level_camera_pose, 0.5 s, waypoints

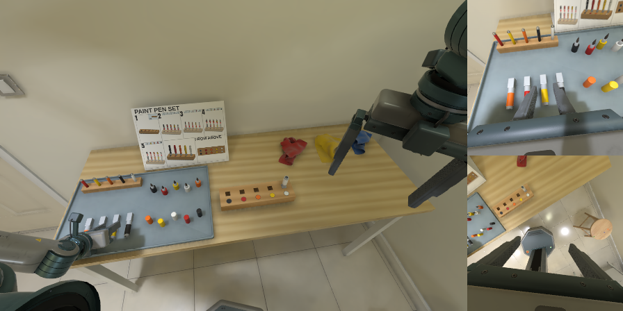R 260 319 218, 0 100 -1, 86 0 -51, 128. L -462 748 313, -9 76 64, 98 -2 18, 42. Base. Camera 808, 0 75 67, 100 0 0
R565580304500600499586500449128 L384687328491576564598498518042 B500500500

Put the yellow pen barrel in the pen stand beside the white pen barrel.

R565580305 L384696327490577563599500515042
